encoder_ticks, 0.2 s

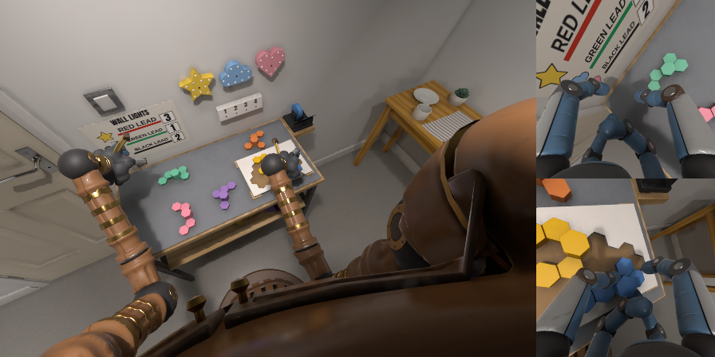R joints 35 -9 -37 114 -33 -84 142, 567 -318 60, 34 -46 -82, -81 -59 0, 32, tips 0 -26 180, 52 0 179, 0 25 180, 26 0 113. L joints 2 12 8 112 6 -92 78, 727 303 193, 54 -4 -84, -8 -100 0, 50, tips 0 35 179, 52 0 179, 0 -35 179, 26 0 113. Torso joints 468. Base. Camera 97 -24 916, 46 -18 -87, -36 -93 0
2442,1941,1625,3342,1668,1087,3662,32,0,-26,180,52,0,179,0,25,180,26,0,113,2067,2182,2136,3325,2118,1003,2934,50,0,35,179,52,0,179,0,-35,179,26,0,113,468,0,0,2048

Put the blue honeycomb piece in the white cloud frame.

2443,1936,1630,3340,1668,1095,3661,17,0,-17,176,53,0,179,0,14,174,26,0,114,2067,2182,2136,3325,2118,1003,2934,51,0,35,179,52,0,179,0,-35,179,26,0,113,468,0,0,2048
